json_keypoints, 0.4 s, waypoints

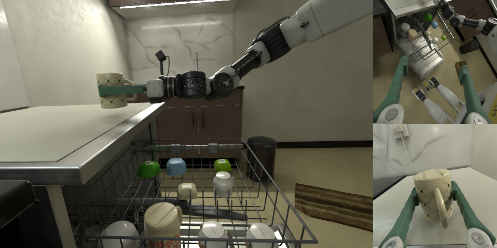R 870 -379 926, 100 6 0, 6 -100 0, 71. L 402 78 1160, 23 -64 -73, -69 -64 34, 124. Camera 608 144 952, 7 -96 -25, -100 -7 -4
{"right": {"points": [750.1, -386.5, 925.9, 867.1, -333.5, 925.8, 872.7, -424.8, 926.0]}, "left": {"points": [374.4, 154.8, 1247.5, 352.4, 31.8, 1184.4, 451.8, 123.7, 1135.1]}}

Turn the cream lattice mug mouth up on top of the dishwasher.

{"right": {"points": [751.3, -386.3, 942.7, 868.6, -338.9, 951.8, 873.5, -419.0, 934.0]}, "left": {"points": [374.1, 154.9, 1247.5, 352.2, 31.9, 1184.5, 451.5, 123.8, 1135.2]}}
